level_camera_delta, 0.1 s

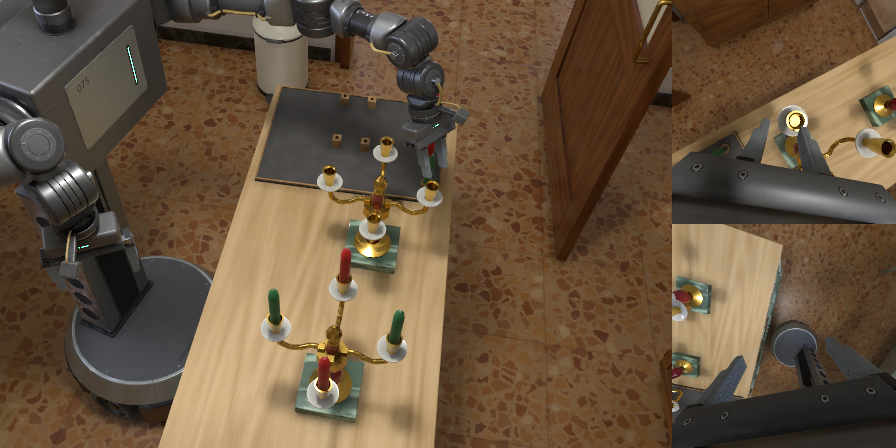R -364 961 627, 0 100 0, -94 0 -34, 110. L 255 1078 994, 25 92 -31, -77 -1 -64, 39. Base. Camera 2200, 3 79 61, 100 -4 0

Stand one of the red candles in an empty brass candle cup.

R501499502500500500500 L510519554500500500496 B500500500
